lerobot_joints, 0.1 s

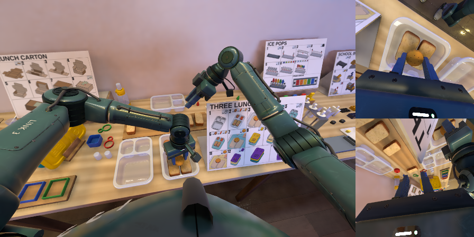R joints 62 11 -40 76 73 -95 136, 538 7 253, -2 57 -82, -100 -3 0, 30. L joints 79 19 -106 100 76 -73 -65, 388 29 64, 0 0 -100, -50 86 0, 43. Torso joints 449. Base. Head 6 45. Camera 110 8 580, 71 7 -70, 10 -100 0
{"right_j1.pos": 61.5, "right_j2.pos": 10.9, "right_j3.pos": -39.9, "right_j4.pos": 75.9, "right_j5.pos": 73.1, "right_j6.pos": -94.8, "right_j7.pos": 136.5, "right_grip.pos": 28, "left_j1.pos": 79.3, "left_j2.pos": 19.0, "left_j3.pos": -105.7, "left_j4.pos": 100.2, "left_j5.pos": 76.4, "left_j6.pos": -73.4, "left_j7.pos": -65.3, "left_grip.pos": 39, "t1.pos": 448.7, "forward.pos": 0.0, "left.pos": 0.0, "turn_left.pos": 0.0, "pan.pos": 5.6, "tilt.pos": 44.6}

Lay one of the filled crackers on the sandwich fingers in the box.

{"right_j1.pos": 61.5, "right_j2.pos": 10.9, "right_j3.pos": -39.9, "right_j4.pos": 75.9, "right_j5.pos": 73.1, "right_j6.pos": -94.8, "right_j7.pos": 136.5, "right_grip.pos": 28, "left_j1.pos": 78.0, "left_j2.pos": 18.6, "left_j3.pos": -106.6, "left_j4.pos": 99.5, "left_j5.pos": 74.4, "left_j6.pos": -72.2, "left_j7.pos": -64.8, "left_grip.pos": 36, "t1.pos": 448.8, "forward.pos": 0.1, "left.pos": 0.0, "turn_left.pos": 0.0, "pan.pos": 5.6, "tilt.pos": 44.6}
